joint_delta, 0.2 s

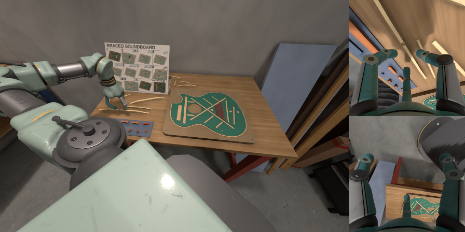R joints 121 66 -98 132 -108 119 95, 331 -299 220, 0 0 -100, -35 94 0, 142, tips 0 -82 147, 71 41 147, -71 41 147. L joints 79 113 -90 110 -118 95 7, 197 611 58, 0 0 -100, 78 63 0, 47, tips 0 32 147, 27 -16 146, -27 -16 146. Torso joints 361. Base. Head 45 50. Camera 77 56 531, 45 45 -77, 71 -71 0

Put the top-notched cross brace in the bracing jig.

R500500500501500500500500i500500500m500500500 L502500492503499492507501t500500500i500500500m500500500 B500500500
